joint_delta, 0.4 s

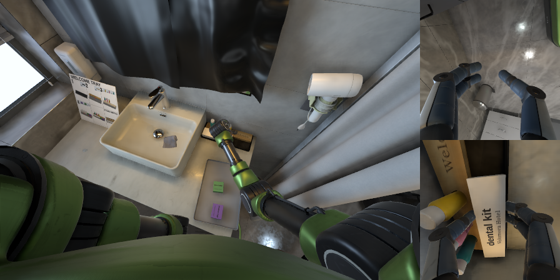R joints -27 17 72 -36 -56 -127, 612 -22 843, 12 -3 -99, -96 24 -13, 47, tips 0 -32 145, 12 32 146, -12 32 146. L joints 90 -19 98 -19 -94 -26, 47 480 743, 0 34 -94, -51 -81 -29, 30, tips 0 24 145, 12 -23 146, -12 -23 146. Torso joints 703. Base. Camera 98 7 1692, 49 5 -87, 9 -100 0

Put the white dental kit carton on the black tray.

R501501487496510508485t500511498i500490498m500491498 L500500500500500500499t500500500i500500500m500500500 B500500500
